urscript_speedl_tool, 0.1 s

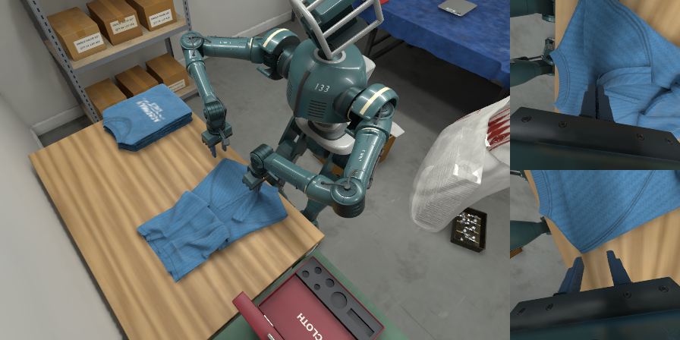R -142 975 834, -1 100 0, -76 -1 -65, 40. L 7 985 662, -8 99 8, -75 -1 -66, 2. Base. Camera 1871, 0 80 60, 100 0 0

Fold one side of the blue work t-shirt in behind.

speedl(in_tool([0.053, -0.005, 0.003, 0.00, 0.00, 0.00]), a=5) # right
rq_move(162) # right
speedl(in_tool([0.057, 0.077, -0.071, -0.01, -0.32, 0.00]), a=5) # left
rq_move(255) # left
set_base([0.000, 0.000, 0.00])
